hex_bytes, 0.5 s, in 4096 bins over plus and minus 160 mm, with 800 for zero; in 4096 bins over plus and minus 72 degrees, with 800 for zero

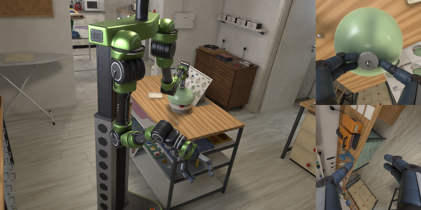R 235 708 764, 52 78 -35, -73 62 30, 72, tips 0 -45 145, 12 44 147, -12 44 147. L 290 879 2021, 3 100 0, 16 -1 99, 45, tips 0 32 130, 12 -29 130, -12 -30 131. Base. Camera 1093, 4 47 88, 100 -9 0

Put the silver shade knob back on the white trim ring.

8008008008008008006DF8008008008008008008008008008037FE7078008008009E08008007FF8007E28088008007FE800800800
